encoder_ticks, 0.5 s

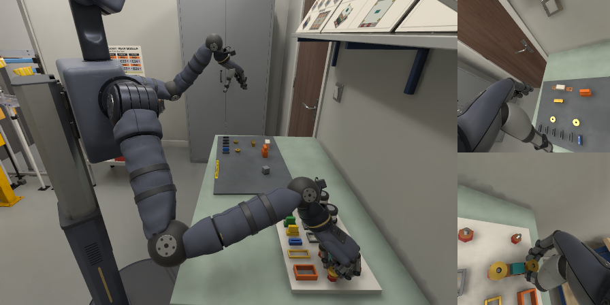R joints -12 42 33 98 15 -82 49, 371 -658 54, 0 -1 -100, 34 -94 1, 17, tips 13 29 124, 24 57 125, 7 64 126, -10 41 57, -21 41 52. L joints 72 10 -39 91 30 -111 41, 616 70 340, 0 0 -100, -100 0 0, 96, tips 15 12 123, 21 -106 124, 4 -106 125, -13 -107 122, -28 -104 102. Torso joints 789. Base. Camera -74 -816 572, 53 72 -45, 81 -59 0
1915,2529,2420,3161,2220,1116,2608,17,13,29,124,24,57,125,7,64,126,-10,41,57,-21,41,52,2862,2166,1609,3079,2392,784,2517,96,15,12,123,21,-106,124,4,-106,125,-13,-107,122,-28,-104,102,789,0,0,2048

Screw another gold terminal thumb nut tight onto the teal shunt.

1900,2534,2434,3163,2249,1132,2571,23,13,24,124,25,61,125,7,68,126,-10,40,57,-22,41,52,2862,2166,1609,3079,2392,784,2518,96,15,12,123,21,-106,124,4,-106,125,-13,-107,122,-28,-104,102,789,0,0,2048
